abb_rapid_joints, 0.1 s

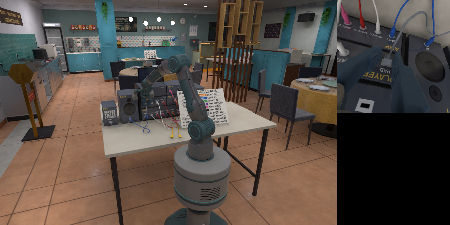R joints -30 23 101 -25 28 42, 621 287 965, 53 8 -84, -13 99 0, 27. Torso joints 65. Base. Camera -1000 402 1511, 92 -18 -36, -20 -98 -1
MoveAbsJ [-30.3,22.9,100.6,-25.5,28.2,42.3], vmax, fine, tool0;
g_MoveTo 26.7;
Set_torso [64.7];
Set_base [0.0,0.0,0.0];

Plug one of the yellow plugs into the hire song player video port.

MoveAbsJ [-30.9,20.8,101.7,-25.2,29.4,42.3], vmax, fine, tool0;
g_MoveTo 23.7;
